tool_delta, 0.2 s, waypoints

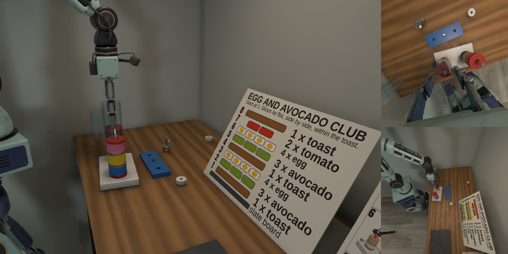R -246 270 862, -1 100 0, 30 0 -95, 58. Base. Camera 452, 0 34 94, 100 -1 0

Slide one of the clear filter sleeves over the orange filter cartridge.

R500500532500500500487 B500500500
